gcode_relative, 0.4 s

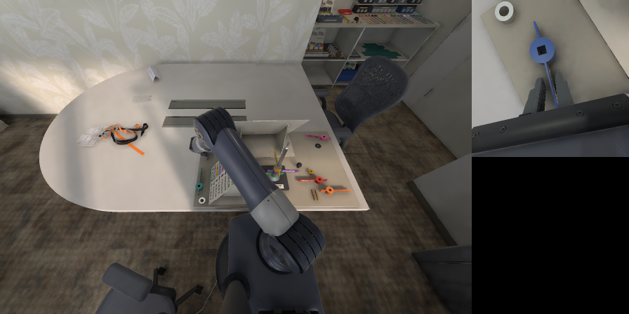R 589 312 30, 48 -11 -87, -22 -98 0, 19. Base. Head 0 56. Camera 12 155 818, 56 0 -83, 0 -100 0

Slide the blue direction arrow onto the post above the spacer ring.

G91 G1 X0.6 Y-0.5 Z-0.9 A0.4 B0.1 C0.0 S0.0
